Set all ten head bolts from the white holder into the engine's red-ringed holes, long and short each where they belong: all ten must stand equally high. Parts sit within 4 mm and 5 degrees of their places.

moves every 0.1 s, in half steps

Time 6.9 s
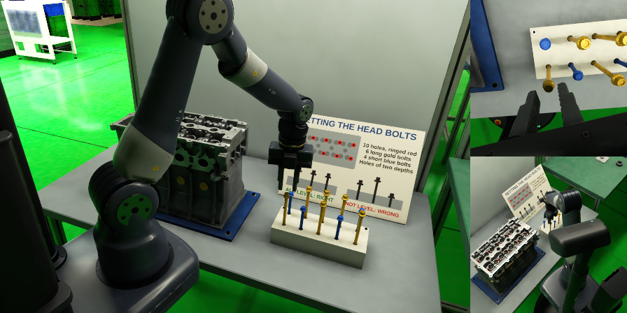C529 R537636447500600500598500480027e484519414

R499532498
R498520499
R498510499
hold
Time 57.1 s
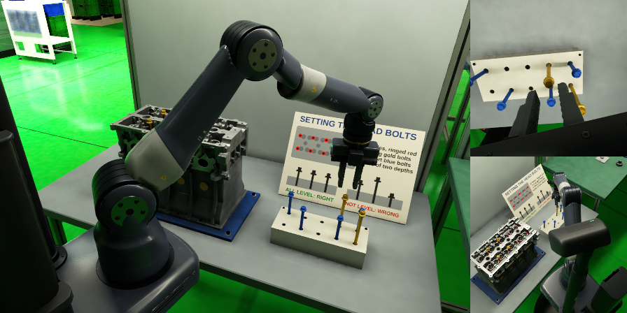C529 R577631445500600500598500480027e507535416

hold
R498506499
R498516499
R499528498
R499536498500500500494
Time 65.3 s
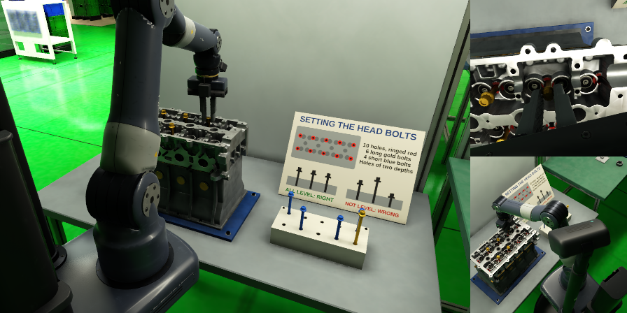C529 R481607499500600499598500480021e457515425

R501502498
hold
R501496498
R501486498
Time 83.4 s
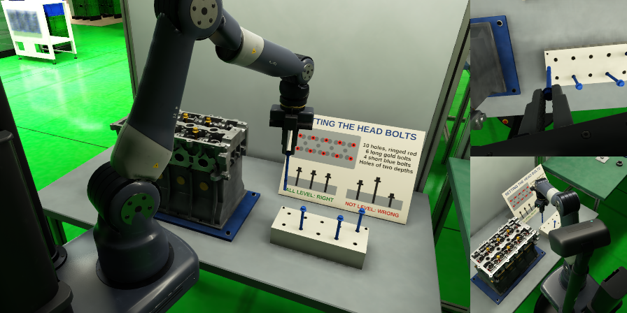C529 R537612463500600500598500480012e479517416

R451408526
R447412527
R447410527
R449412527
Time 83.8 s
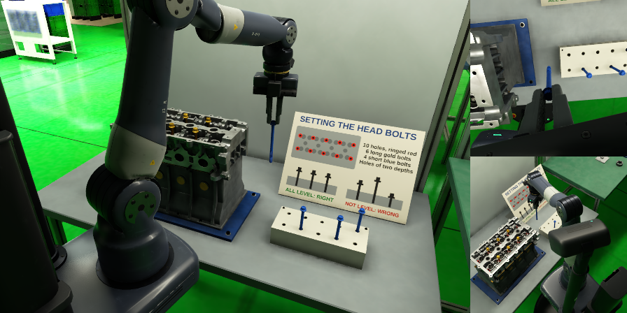C529 R526592469500600500598500480012e469513412

R446410529
R445414528
R442418530
R435432534
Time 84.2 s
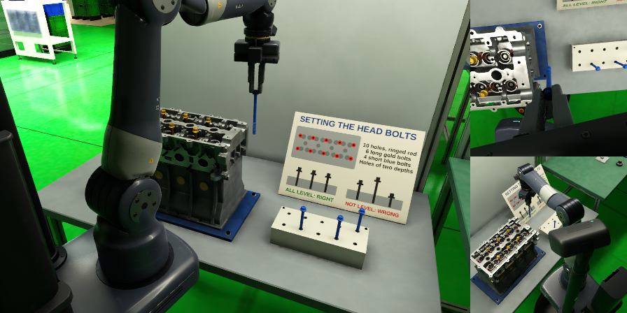C529 R513574477500600500598500480012e462511409

R423446539
R414466543
R408482547
R408494547
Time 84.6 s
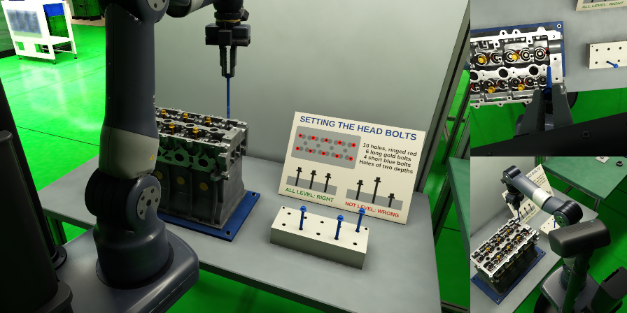C529 R494567487500600500598500480012e457511410

R406498549
R406500547
R406500547
R408500547
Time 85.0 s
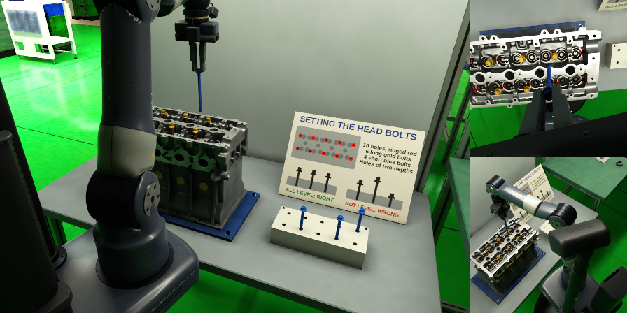C529 R473567498501600500598499480012e453511415

R406500547
R406500547
R406498547
R406498547
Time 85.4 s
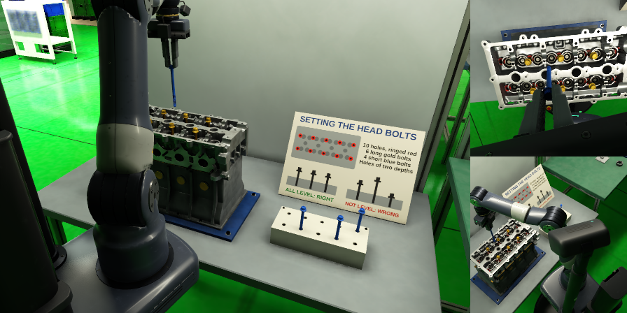C529 R452567509501600500598499480012e449514424

R409500545
R406500547
R409504545
R425518538
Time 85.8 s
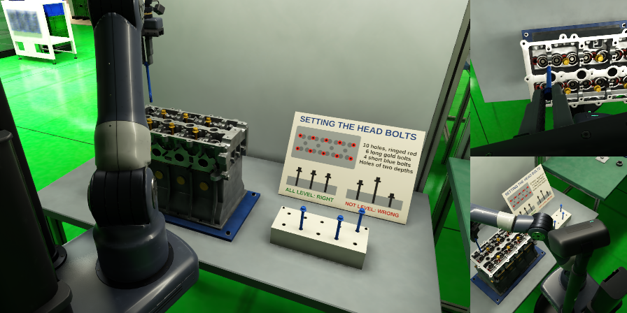C529 R432569520501600500598499480012e442520435

R443532528
R469532514
R489526503
R501512498
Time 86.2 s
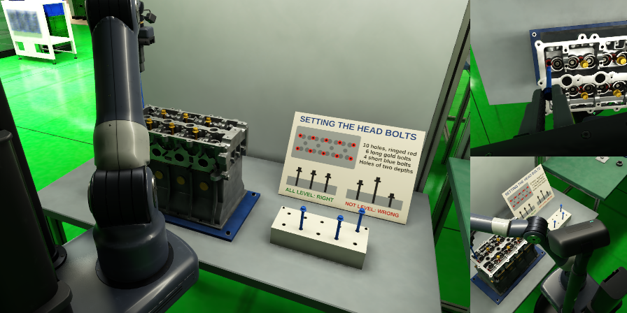C529 R426575523500600500598500480012e438523440

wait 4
R503500497
hold
hold
hold
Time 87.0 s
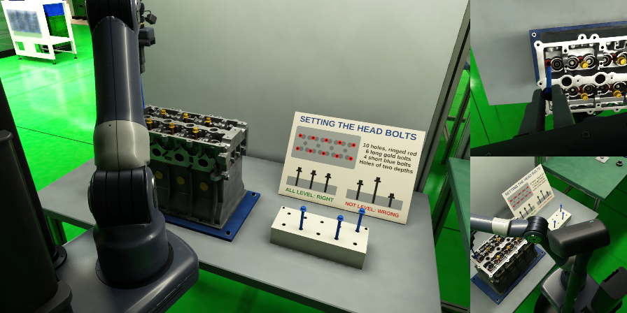C529 R426576523500600500598500480012e438523440

R502506499
R502516499
R502524499
R501526498
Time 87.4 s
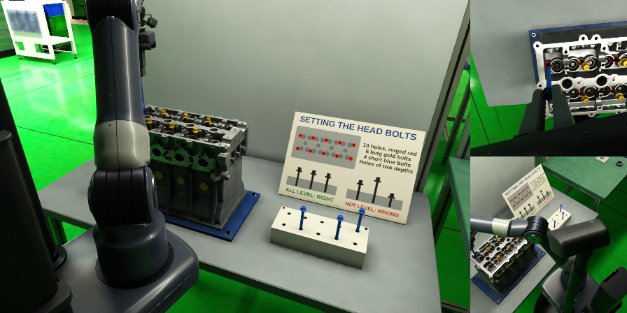C529 R426579524500600500598500480012e439523440

R501524498
R501524498
R501524498
R501524498
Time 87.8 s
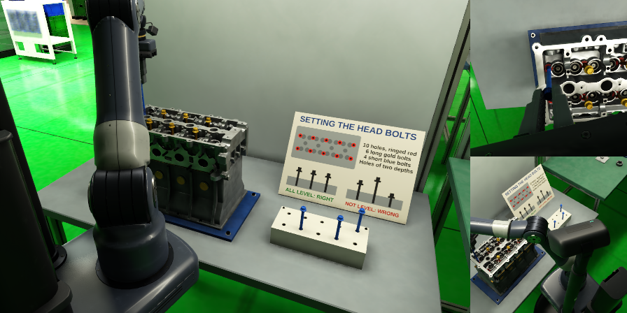C529 R426585524500600500598500480012e439523440

R501524498
R501524498
R501524496
R501524496
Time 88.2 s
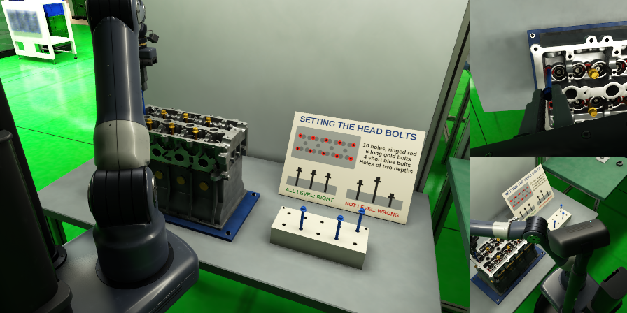C529 R426591524500600500598500480012e438523440

R502522499
R502522499
R501528498
R501536498
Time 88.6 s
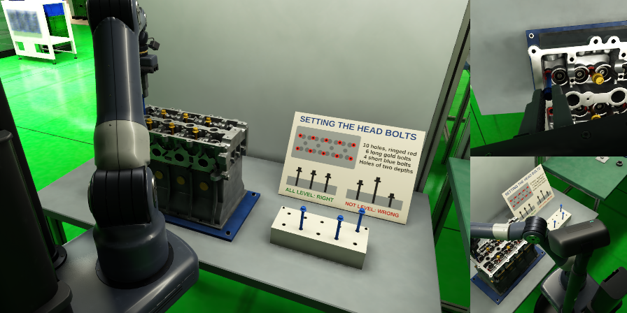C529 R426597524500600500598500480012e438524441

R501540498
R501538498
R501530498
R501518498
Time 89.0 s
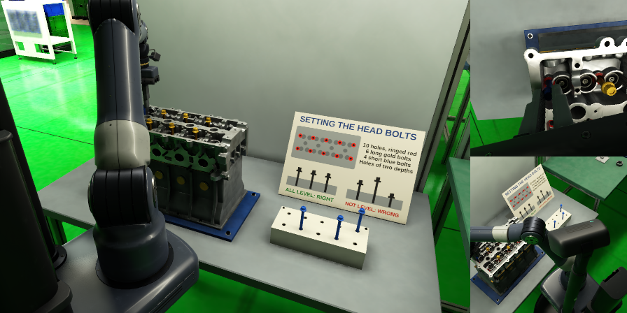C529 R426605524500600500598500480012e438525442

R501508498
hold
hold
R501498498
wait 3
R501498498500500500515
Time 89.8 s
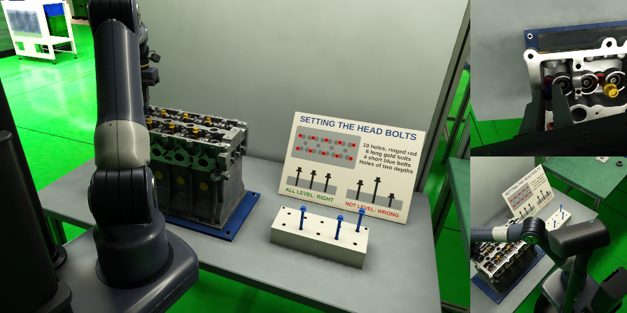C529 R426606524500600500598500480012e438525443

hold
hold
hold
R502496499
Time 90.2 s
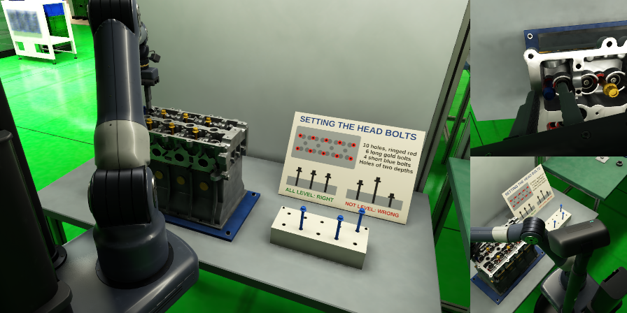C529 R426606524500600500598500480027e438525443

R503486497
R508472494
R521452485
R541448470
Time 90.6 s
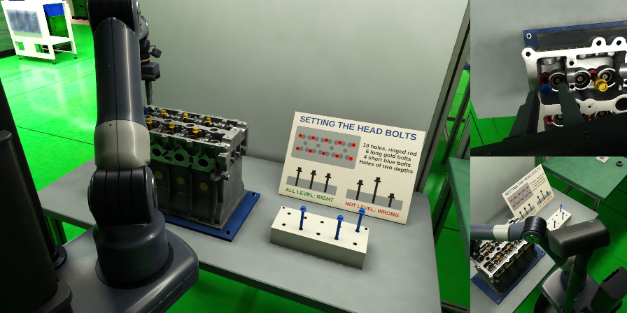C529 R428600523500600500598500480027e439523440

R567466452
R586488443
R593498441
R596500437
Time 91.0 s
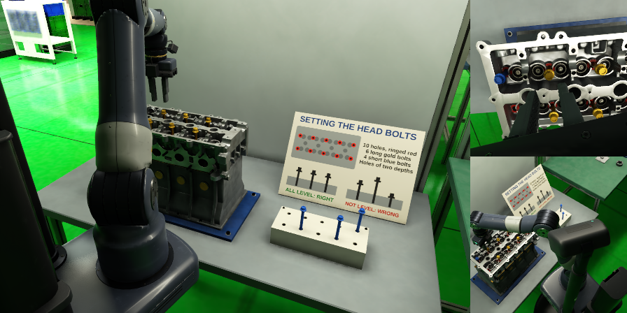C529 R445596511500600500598500480027e446516429

R594502437
R592502438
R594500439
R594500439
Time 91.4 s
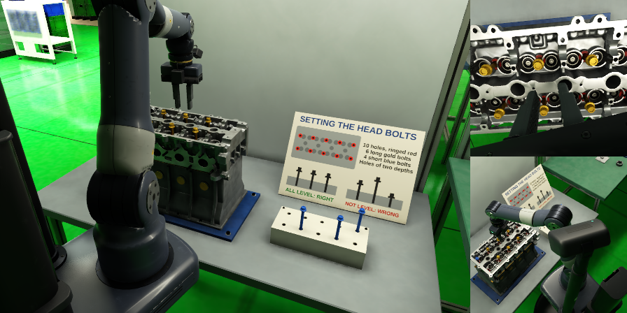C529 R465596498500600501598500480027e451512418

R594502437
R592502438
R594502439
R596500439
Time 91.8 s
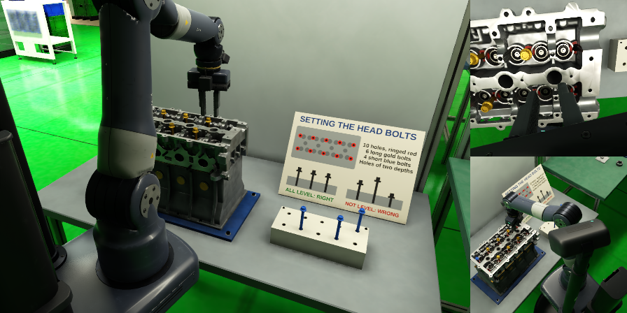C529 R486597484500600501598501480027e455510410

R596502439
R591504440
R592508438
R591518442
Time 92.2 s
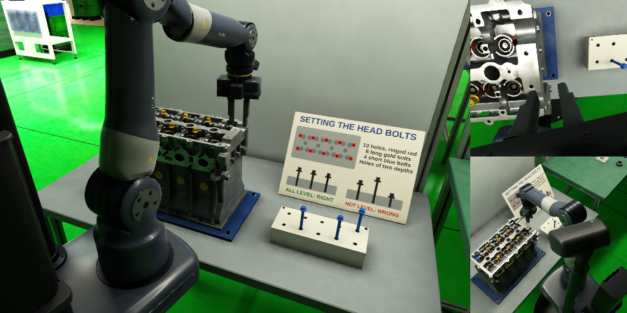C529 R506598470499600501598501480027e459510406

R588534443
R583548448
R576560450
R573570452
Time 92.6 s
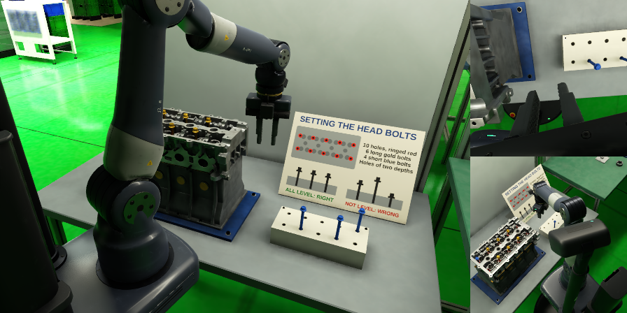C529 R524608458499600501598501480027e467512408

R573572454
R570570455
R570572455
R566572458
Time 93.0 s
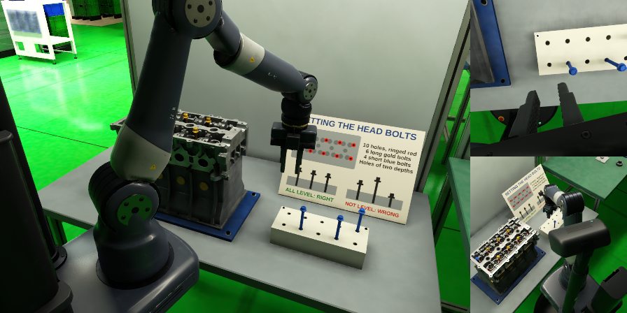C529 R540624448499600501598501480027e481517411

R553572465
R538564475
R522548487
R507526496
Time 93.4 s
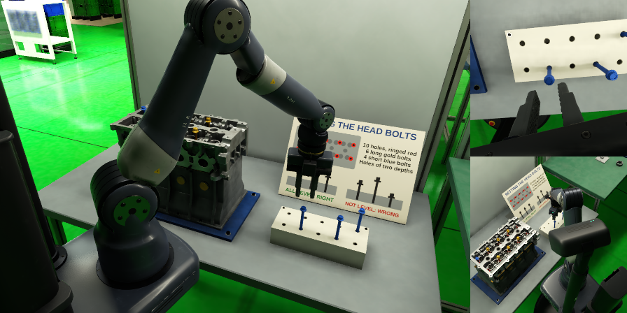C529 R548638442500600501598501480027e492523413

R501510498
hold
hold
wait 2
R498500501
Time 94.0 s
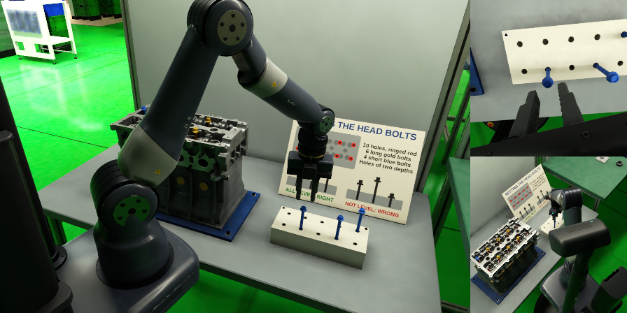C529 R549639442500600500598500480027e493524413

hold
hold
R498498499
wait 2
R498506499
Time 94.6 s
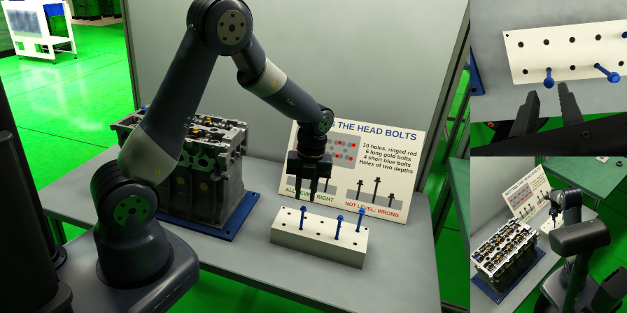C529 R548639442500600500598500480027e492524414

R498516499
R498528499
R498536499500500500494
R500532500
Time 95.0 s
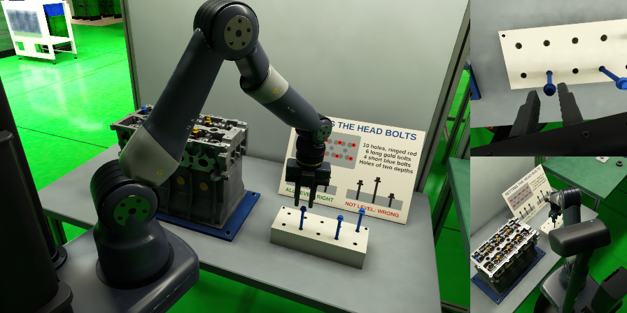C529 R548646442500600500598500480022e495526415

R501520498
hold
R499502498
R498500499500500500479
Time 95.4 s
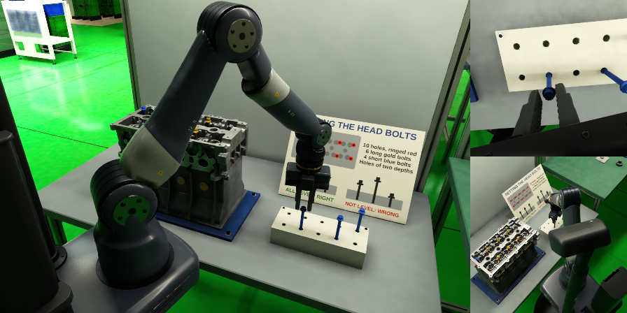C529 R548648442500600500598500480017e497527416

hold
hold
hold
R500496500
R500486500
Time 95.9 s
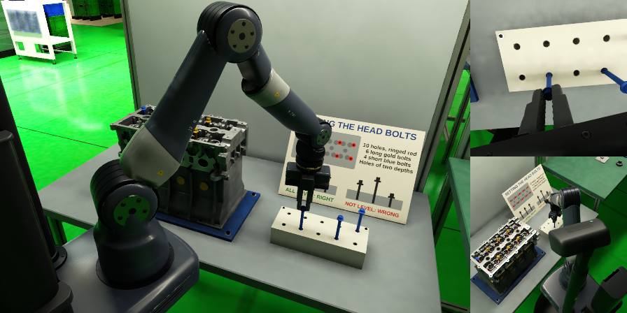C529 R548647442500600500598500480012e497527416

R499470498
R499444498
R498420499
R493404502
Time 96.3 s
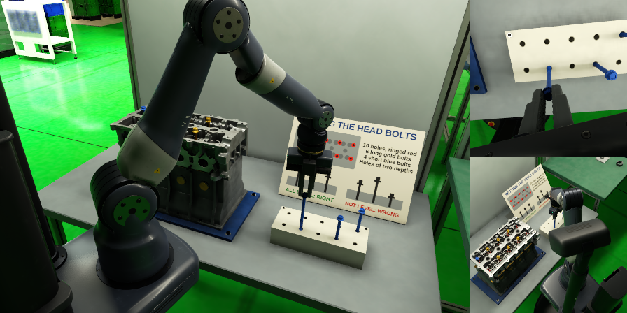C529 R548634442500600500598500480012e491522413

R484394506
R468398512
R455406521
R443408528
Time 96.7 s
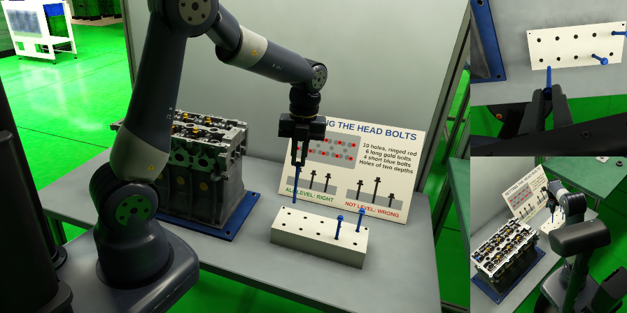C529 R540612446500600500598500480012e477515408

R436412530
R434416530
R433418531
R433422531
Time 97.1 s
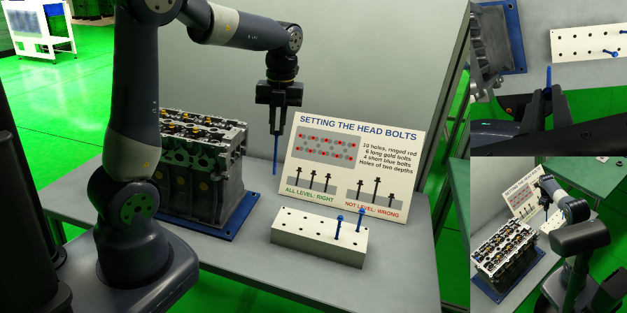C529 R526593453500600500598500480012e464510403

R433420531
R431416533
R431420533
R426430536
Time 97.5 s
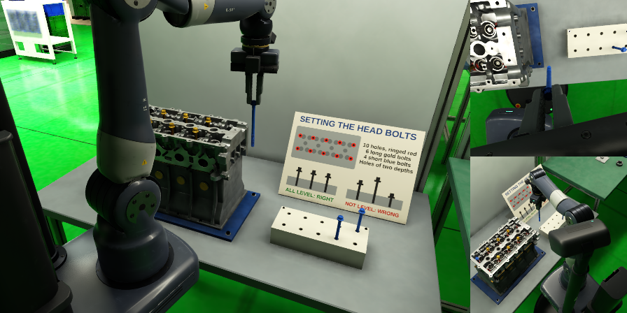C529 R511576461500600500598500480012e455508398

R417440539
R410460542
R403474544
R403490544
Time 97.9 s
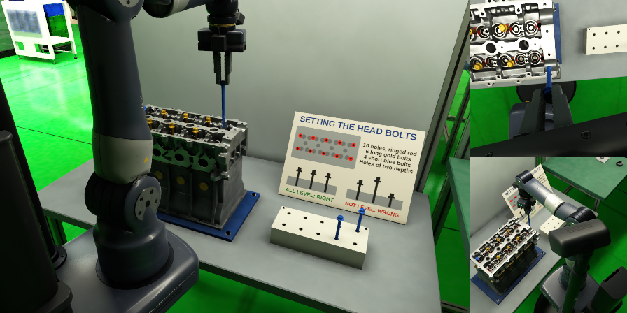C529 R490567470501600500598499480012e450508396

R400498545
R400500545
R400500547
R400502547
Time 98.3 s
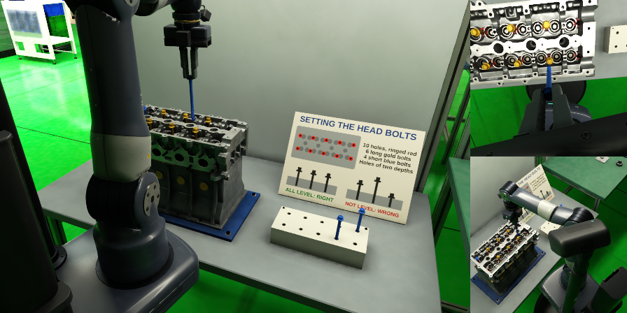C529 R468567481501600500598499480012e449508398

R398502547
R400502545
R400502545
R400502547
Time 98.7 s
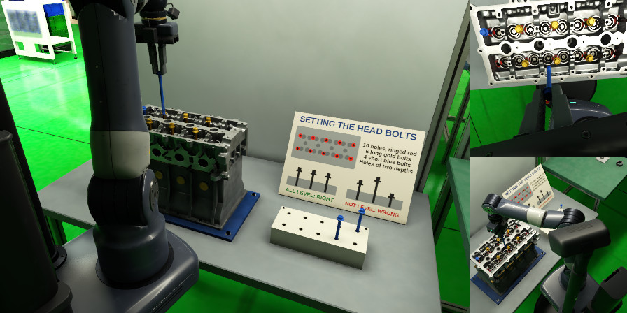C529 R446567491501600500598499480012e447509405

R400502547
R398502547
R403504544
R415520539
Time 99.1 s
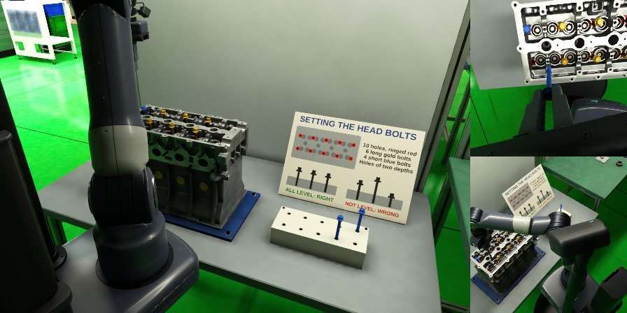C529 R424568501501600500598499480012e441512417

R434534530
R464536517
R490528506
R500516500
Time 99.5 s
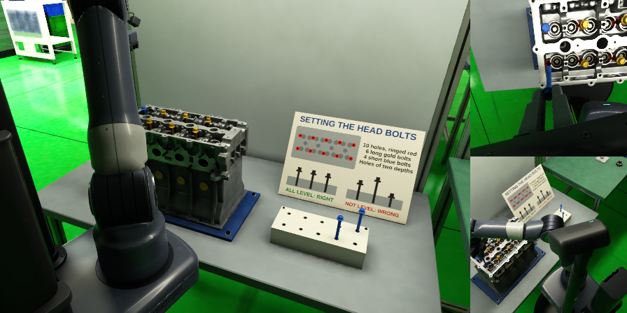C529 R418575505500600500598500480012e438514422

R501504498
hold
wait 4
R503498497
hold
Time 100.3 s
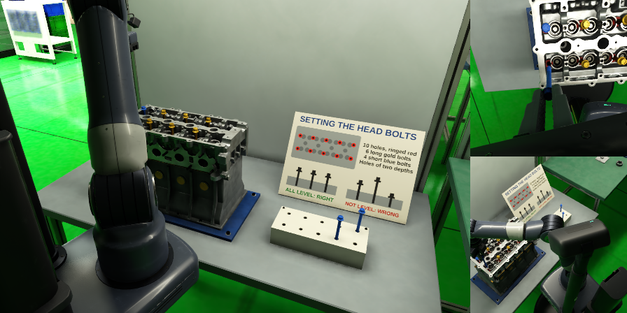C529 R417576505500600500598500480012e438514422

hold
R502498499
hold
R501504498
R501510498
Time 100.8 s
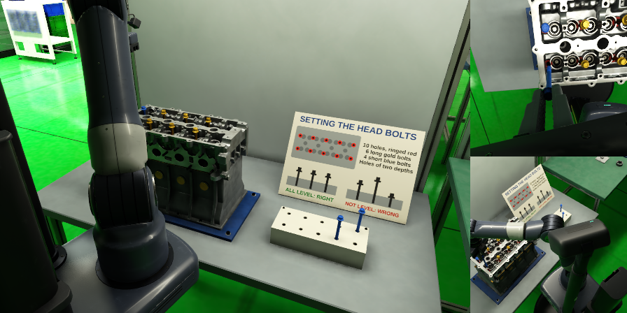C529 R418576504500600500598500480012e438514422

R501518498
R501524498
R501528498
R501524498
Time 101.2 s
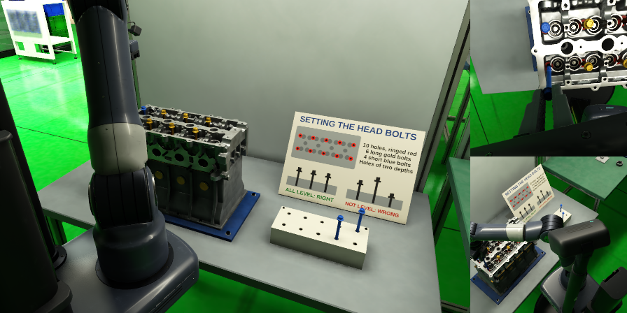C529 R418582505500600500598500480012e438514423

R501522498
R502522499
R502526499
R502526499
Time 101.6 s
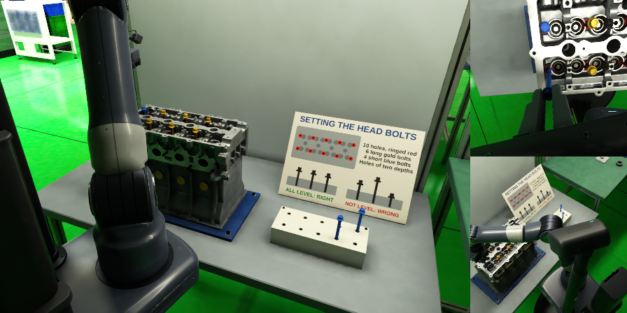C529 R418588505500600500598500480012e438514423

R501524498
R501524498
R501522498
R501522498
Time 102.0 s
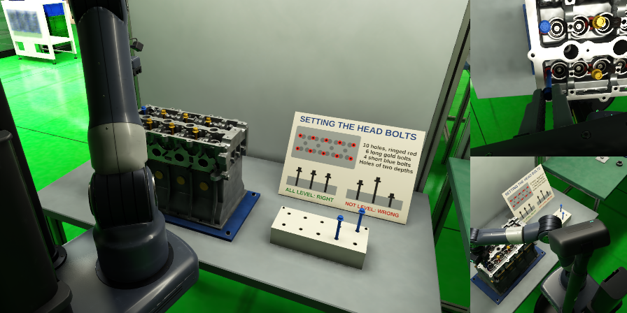C529 R418593505500600500598500480012e437515424

R501526498
R502534499
R502538499
R502540499
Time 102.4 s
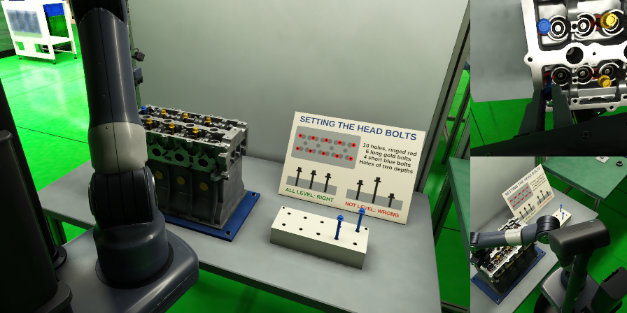C529 R418601505500600500598500480012e437516426

R501536498
R501526498
R501510498
R501502498
hold
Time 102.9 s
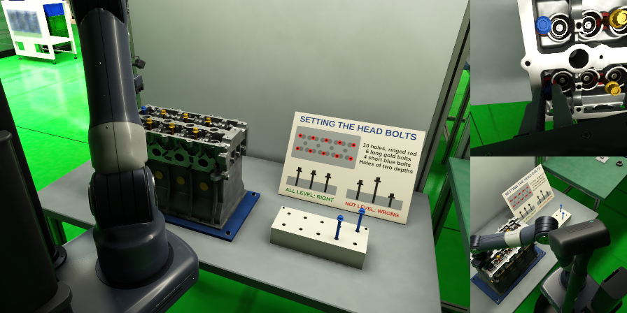C529 R418606505500600500598500480012e437516428

hold
R501498498
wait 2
R502498499
R502498499500500500515
hold
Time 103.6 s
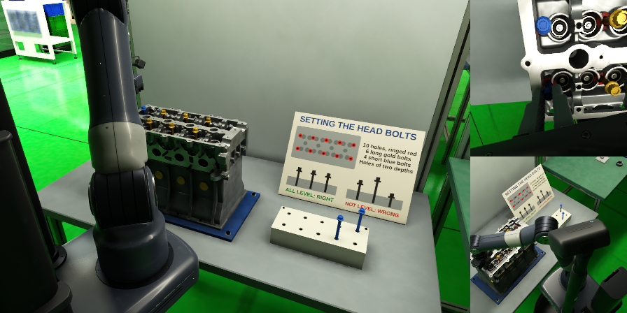C529 R418606505500600500598500480017e437517428

hold
hold
R501496498
R501486498
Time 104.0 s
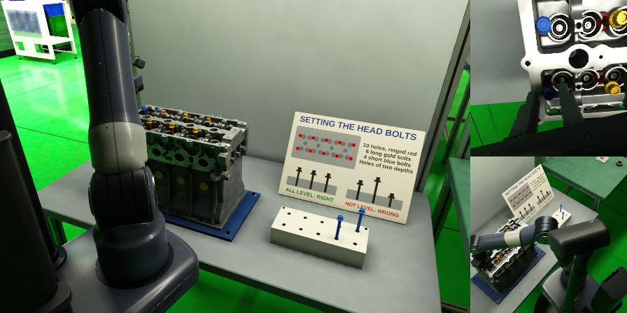C529 R418606505500600500598500480027e437516428

R507470496
R522452489
R543450479
R572468466
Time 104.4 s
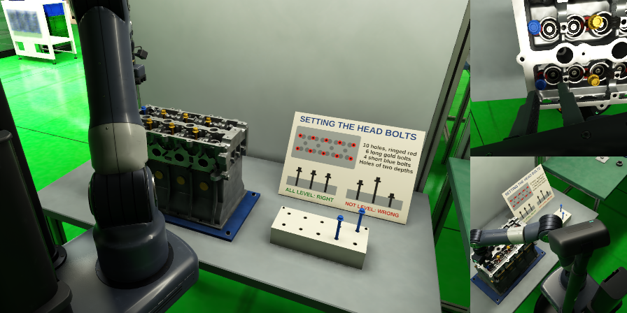C529 R422597503500600500598500480027e439514423

R593488457
R598498454
R598500452500500500500
R598502452
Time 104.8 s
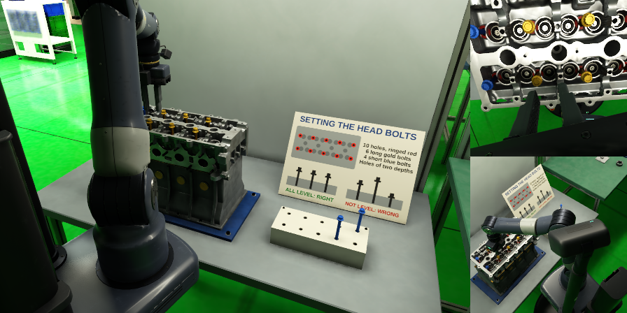C529 R443596493500600500598500480027e446510412

R598502454
R600502455
R598502454
R600502453
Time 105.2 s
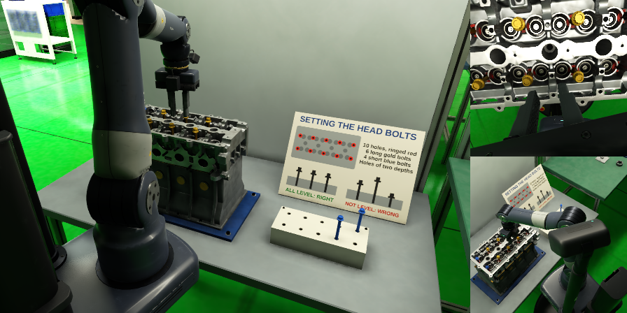C529 R464597482499600500598501480027e449509404

R600502455
R600502455
R600502455
R600500455
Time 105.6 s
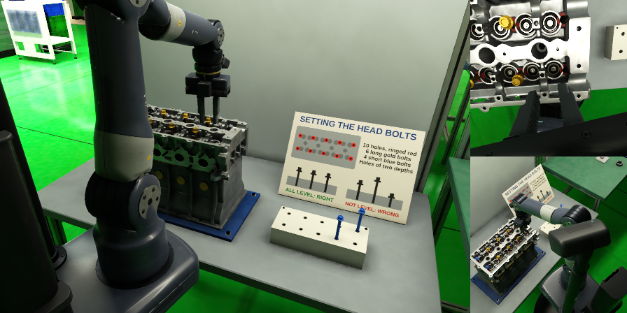C529 R486597472499600500598501480027e452508401

R600502455
R600506455
R599512457
R600522455
